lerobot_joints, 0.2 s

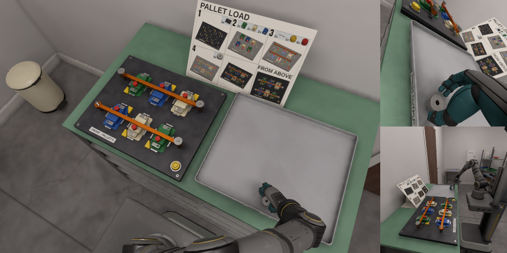R joints 63 31 14 107 38 54 -122, 375 -224 29, 0 0 -100, 71 71 0, 39, tips 13 14 104, 20 65 105, 5 65 105. Torso joints 541. Base. Camera 162 -118 869, 36 26 -90, 47 -88 -7
{"j1.pos": 62.9, "j2.pos": 30.8, "j3.pos": 13.9, "j4.pos": 107.2, "j5.pos": 38.0, "j6.pos": 53.8, "j7.pos": -121.6, "grip.pos": 48, "thumb_x.pos": 12.6, "thumb_y.pos": 13.8, "thumb_z.pos": 104.5, "index_x.pos": 20.1, "index_y.pos": 64.8, "index_z.pos": 105.1, "middle_x.pos": 5.3, "middle_y.pos": 65.1, "middle_z.pos": 105.0, "t1.pos": 541.1, "forward.pos": 0.0, "left.pos": 0.0, "turn_left.pos": 0.0}

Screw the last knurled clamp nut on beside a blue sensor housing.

{"j1.pos": 62.9, "j2.pos": 32.0, "j3.pos": 13.9, "j4.pos": 107.1, "j5.pos": 38.2, "j6.pos": 52.7, "j7.pos": -122.4, "grip.pos": 21, "thumb_x.pos": 12.6, "thumb_y.pos": 25.8, "thumb_z.pos": 104.5, "index_x.pos": 20.1, "index_y.pos": 52.8, "index_z.pos": 105.1, "middle_x.pos": 5.4, "middle_y.pos": 53.1, "middle_z.pos": 105.0, "t1.pos": 541.1, "forward.pos": 0.1, "left.pos": 0.0, "turn_left.pos": 0.0}
